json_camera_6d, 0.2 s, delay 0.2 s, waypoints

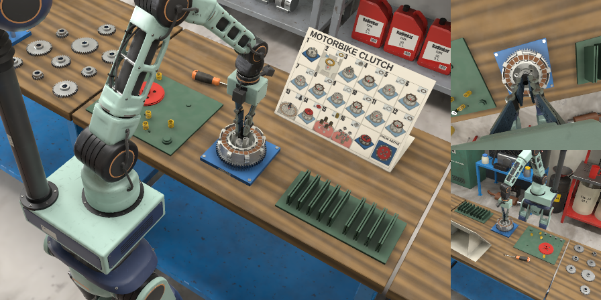R 52 -68 1605, -5 69 72, 84 42 -35, 13. Base. Camera 2113, 5 -69 -72
{"arm": {"position": [0.052, -0.068, 1.605], "rotation": [0.548, -0.585, 0.597, 0.835, 0.423, -0.352], "gripper": 0.013}, "base": [0.000, 0.000, 0.000]}

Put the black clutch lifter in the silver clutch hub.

{"arm": {"position": [0.051, -0.061, 1.612], "rotation": [0.555, -0.582, 0.594, 0.830, 0.428, -0.356], "gripper": 0.000}, "base": [0.000, 0.000, 0.000]}
